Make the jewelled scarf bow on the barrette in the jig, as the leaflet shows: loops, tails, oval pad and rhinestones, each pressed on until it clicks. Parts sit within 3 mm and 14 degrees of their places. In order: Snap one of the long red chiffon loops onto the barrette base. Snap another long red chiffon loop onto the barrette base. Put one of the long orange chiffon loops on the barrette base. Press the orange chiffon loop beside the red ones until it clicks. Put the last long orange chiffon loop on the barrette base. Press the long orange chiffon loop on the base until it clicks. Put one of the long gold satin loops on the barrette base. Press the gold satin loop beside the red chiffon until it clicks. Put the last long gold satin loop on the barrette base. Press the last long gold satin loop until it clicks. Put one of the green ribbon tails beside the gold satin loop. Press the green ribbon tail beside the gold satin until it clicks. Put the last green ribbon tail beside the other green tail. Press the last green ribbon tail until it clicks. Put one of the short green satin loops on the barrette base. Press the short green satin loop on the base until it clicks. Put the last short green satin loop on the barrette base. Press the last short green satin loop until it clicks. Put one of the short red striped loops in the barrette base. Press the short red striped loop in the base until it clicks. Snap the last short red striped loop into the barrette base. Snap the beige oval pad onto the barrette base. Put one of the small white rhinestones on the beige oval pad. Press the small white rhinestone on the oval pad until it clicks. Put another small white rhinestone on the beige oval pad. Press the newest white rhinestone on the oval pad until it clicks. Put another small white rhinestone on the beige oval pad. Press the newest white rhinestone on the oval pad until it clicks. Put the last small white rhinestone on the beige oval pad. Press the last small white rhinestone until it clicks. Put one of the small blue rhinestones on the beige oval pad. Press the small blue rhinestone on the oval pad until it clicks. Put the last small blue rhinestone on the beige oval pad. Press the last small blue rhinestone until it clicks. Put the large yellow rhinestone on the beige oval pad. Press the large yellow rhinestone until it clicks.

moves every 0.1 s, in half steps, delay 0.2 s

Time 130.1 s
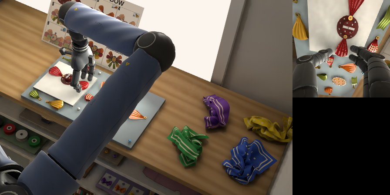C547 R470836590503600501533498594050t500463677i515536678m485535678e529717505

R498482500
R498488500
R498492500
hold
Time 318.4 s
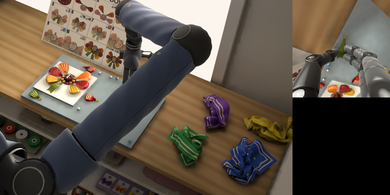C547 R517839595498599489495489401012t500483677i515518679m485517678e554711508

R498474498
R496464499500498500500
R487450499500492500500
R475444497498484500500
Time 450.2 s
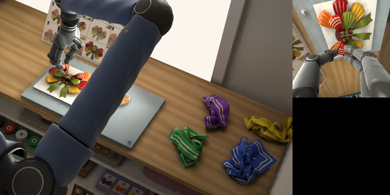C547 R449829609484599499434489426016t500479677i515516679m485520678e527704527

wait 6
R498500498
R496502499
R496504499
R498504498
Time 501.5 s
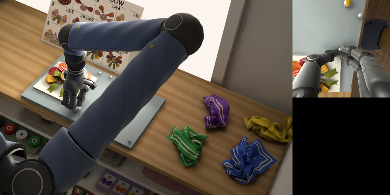C547 R467840562499600498452498412003t500481677i515508676m485505673e547702509

hold
Ri500504502m500498500
hold
Ri500503501
Ri500502500
Ri500502500
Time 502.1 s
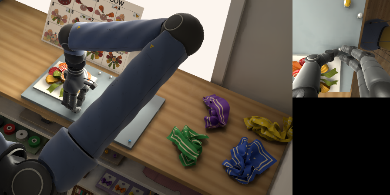C547 R467840562499600498452498412005t500481677i515511676m485505673e547702509

Ri500503501
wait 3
R498500500i500504501
R500496500
Ri500504500
Ri500504500
Ri500504500
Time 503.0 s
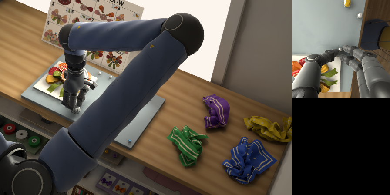C547 R467840562498600498452497412006t500482677i515516678m485505674e547702508

hold
hold
Ri500499500m500494497
hold
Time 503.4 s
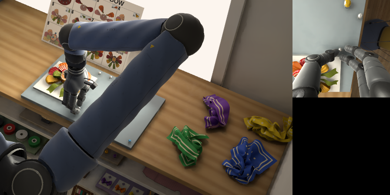C547 R467840562499600498452497412008t500482677i515519678m485505674e547702509

hold
hold
Rm500494497
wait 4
Rt500496499m500503499
hold
hold
Rt500499500m500505501
Rm500506502
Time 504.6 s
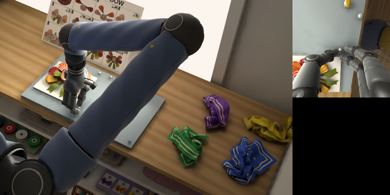C547 R467840562499600498452497412012t500479676i515519678m485507673e547702509

Rm500506502
Rm500506502
Rm500506502
Rm500506502
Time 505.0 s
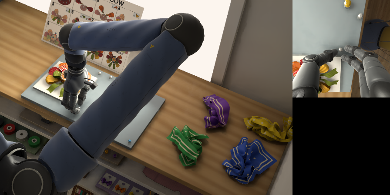C547 R467840562499600498452497412015t500478676i515519678m485513674e547702509

Rm500506502
Rm500506501
Rm500506501
hold
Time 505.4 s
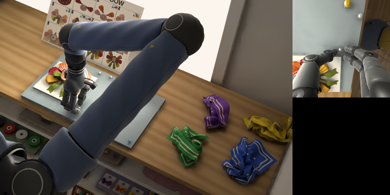C547 R467840562499600498452497412019t500478676i515519678m485519677e547702509

R496500501m500504501
R495500503m500504501
R495500503
R496500501m500503500
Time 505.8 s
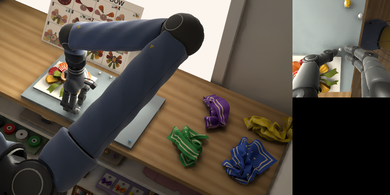C547 R467840562499600498452497412021t500478676i515519678m485525678e547702509

Rm500502500
R498500500
hold
Rt500499501
Rt500498501
hold
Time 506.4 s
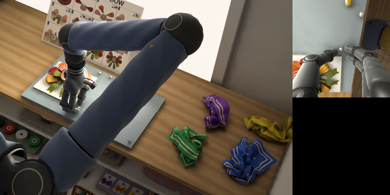C547 R467840562499600498452498412023t500478676i515519678m485528678e546702509

hold
R498500498t500497501
hold
R500500498t500496501
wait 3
Rt500502501i500498500
hold
hold
Rt500501500i500498500
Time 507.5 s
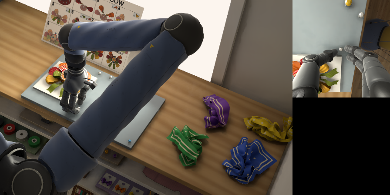C547 R467840562499600498452498412022t500478677i515518678m485528678e547702509

hold
Ri500498500
Ri500498500
hold
Ri500498500
Ri500498500
hold
Ri500498500
Ri500498500
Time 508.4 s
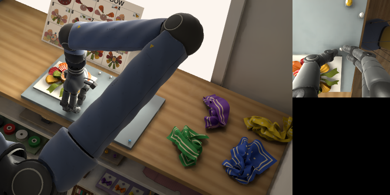C547 R467840562499600498452498412019t500479677i515513678m485528678e547702509

hold
Ri500498500
hold
hold
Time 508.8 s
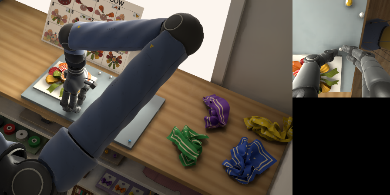C547 R467840562499600498452498412018t500479677i515512678m485528678e547702509

hold
hold
hold
hold
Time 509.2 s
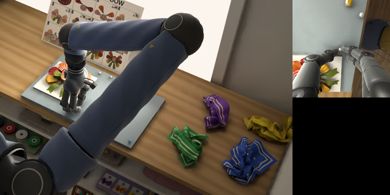C547 R467840562499600498452498412018t500479677i515510678m485528678e547702509

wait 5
R497500497
hold
hold
hold
R497498497
hold
R498498498t500501500
hold
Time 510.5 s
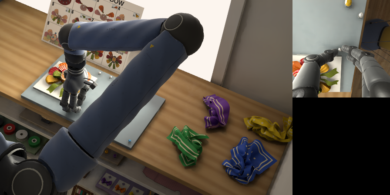C547 R467840562499600498452498412017t500480677i515510678m485528678e547702509

hold
Rt500501500
hold
hold
Rt500501500
hold
Rt500502500
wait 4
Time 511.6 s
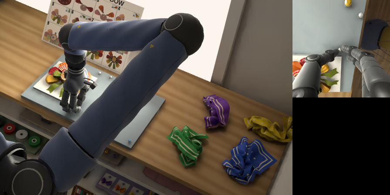C547 R467840562499600498452497412015t500482677i515510678m485528678e547702509

Rt500501500
R496500501
Rt500502500
hold
hold
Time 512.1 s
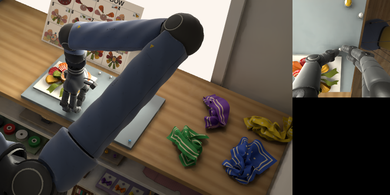C547 R467840562499600498452498412014t500483677i515510678m485528678e546702509

hold
Rt500505499
Rt500506498
Rt500506497
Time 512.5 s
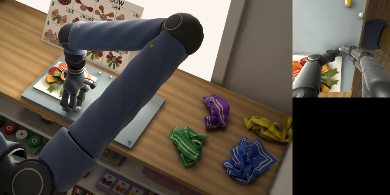C547 R467840562499600498452498412013t500484677i515510678m485528678e546702509

Rt500507497
Ri500499500
Ri500498500
Rt500504499
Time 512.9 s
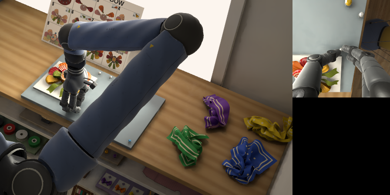C547 R467840562499600498452497412009t500489675i515512678m485528678e546702509

Rt500503500
Ri500496498
Rt500503500i500495498
hold
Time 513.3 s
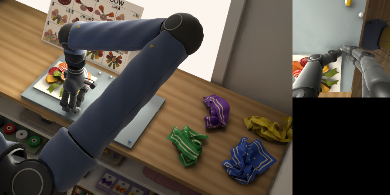C547 R467840562499600498452497412008t500491675i515513679m485528678e546702509

hold
hold
hold
hold
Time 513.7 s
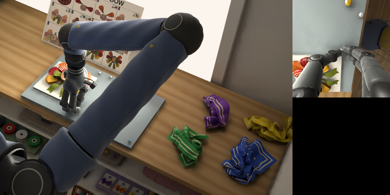C547 R467840562499600498452497412007t500491676i515513679m485528678e546702509

hold
hold
Rt500498500i500502500
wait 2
Rt500498499i500502499
hold
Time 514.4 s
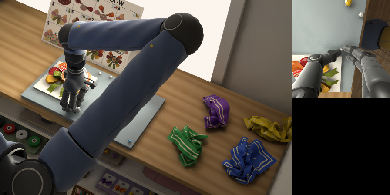C547 R467840562499600498452497412010t500489676i515515679m485528678e546702509

Rt500498499i500503500
Rt500497500i500502501
Rt500496500
Rt500496501i500501500
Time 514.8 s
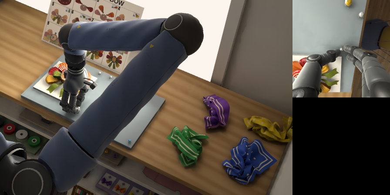C547 R467840562499600498452497412014t500486675i515517678m485528678e547703509

Rt500495501i500502500
Rt500495501
Ri500501500
Rt500497501
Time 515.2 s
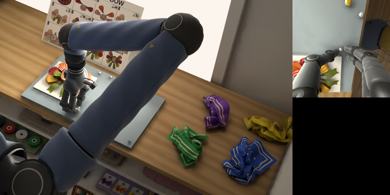C547 R467840562499600498452497412020t500481676i515518679m485528678e547702509

Rt500497501
Rt500496501
Rt500495501
hold
Rt500497501
Rt500499501
Rt500501500
R496498499t500503500
R496490499t500504500
R496482499t500505499
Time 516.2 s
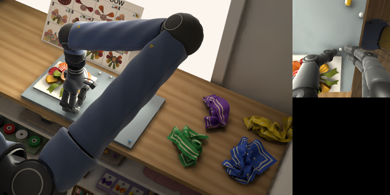C547 R467840562499600498452498412024t500477677i515519679m485528678e546702509

R498478498t500501500
R498478498t500498500e502486489
R498480500
R498484500
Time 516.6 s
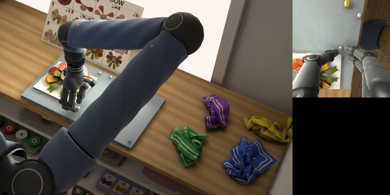C547 R467837562499600498452497412021t500480677i515519679m485528678e546700508

Rt500499500
hold
hold
Rt500494500i500485495m500514501
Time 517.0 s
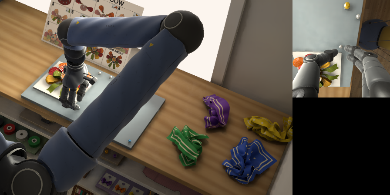C547 R467835562499600498452497412023t500478677i515519679m485528678e546699507

Rm500518503
Rt500495500m500518502
Rm500518501
Rm500519500
Rm500519499
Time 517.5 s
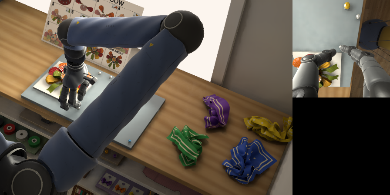C547 R467835562499600498452497412030t500473677i515505674m485546680e546699507

Rm500519498
Rm500519497
Rm500519496
Rm500518495
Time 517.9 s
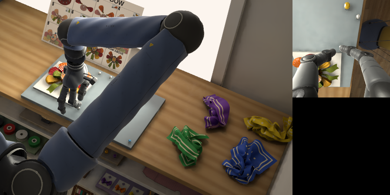C547 R467835562499600498452497412042t500472677i515504674m485569680e546699507

Rm500518494
Rm500516494
Rm500512496
Rm500509497
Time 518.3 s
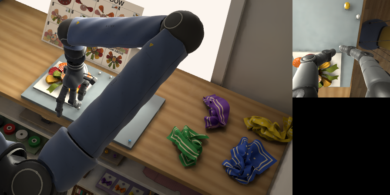C547 R467835562499600498452497412053t500472677i515504674m485592674e546699507

Rm500507497
Rm500507497
Rm500507497
hold
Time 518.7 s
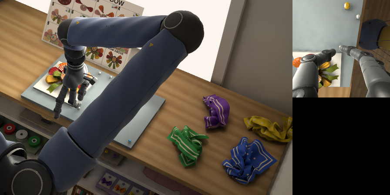C547 R467835562499600498452497412059t500472677i515504674m485603670e546699507

Rm500505498
Rm500505497
Rm500506497
Rm500506497
Rm500505497
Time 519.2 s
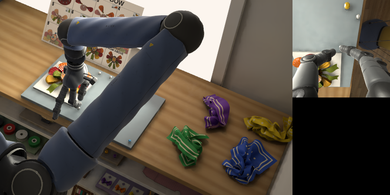C547 R467835562499600498452497412064t500472677i515504674m485613665e546699507

Rm500503498
R498500498502500500500
R497502497505500497500m500502498
R494506493509500496500
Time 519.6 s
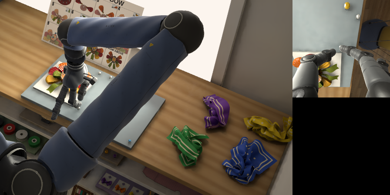C547 R467835562499600498452498412067t500472677i515504674m485619662e546699507

R492508490513500493500
R493510489515500493500
R493510489513500493500
R494512493509500494500m500500501
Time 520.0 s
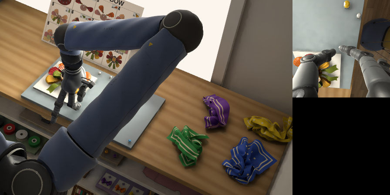C547 R466837561503600507452507413067t500472677i515504674m485620660e545698507

R495512495505500497500
R495510497m500501500
R498508498502500500500m500501499
R498504498
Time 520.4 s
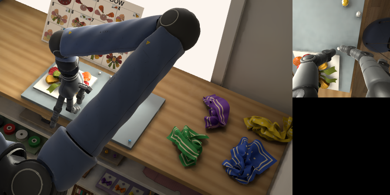C547 R466840560505599511452513413068t500472677i515504674m485621660e544699509

R498502498
Rm500501499
Rm500501499
hold
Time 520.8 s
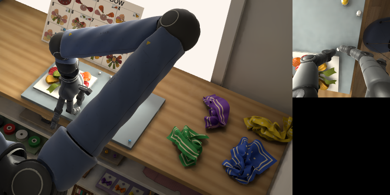C547 R466841560506599512452513413066t500472677i515504674m485618663e544700510

Rm500501499
Rm500501499
hold
Rm500501499
Rm500501499
hold
Rm500501499
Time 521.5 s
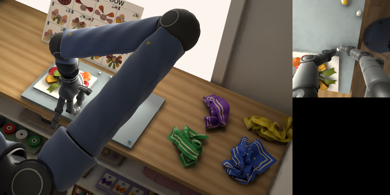C547 R466841560506599512452513413064t500472677i515504674m485613667e544700510

Rm500501499
hold
Rm500501499
Rm500501499
R496500501
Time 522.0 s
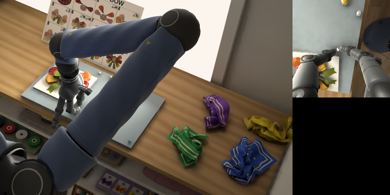C547 R466841560506599512452513413062t500472677i515504674m485609669e544700510

Rm500502499
R498502500m500502499
R498500498m500501499
Rm500501499e500498500
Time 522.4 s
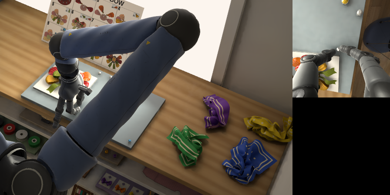C547 R466841560506599512452513413061t500472677i515504674m485607671e544700510

hold
Rm500502499
Rm500502499
hold
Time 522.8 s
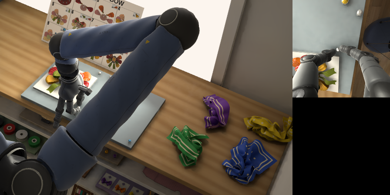C547 R465842560506599512452513413059t500472677i515504674m485604673e543699511

Rt500499500m500501499
Rm500501499
hold
Rt500502500m500502499
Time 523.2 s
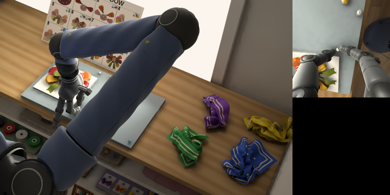C547 R466842560506599512452513413060t500472677i515504674m485605673e543699511

Rm500502499
Rt500501501m500501499
Rm500501499
hold
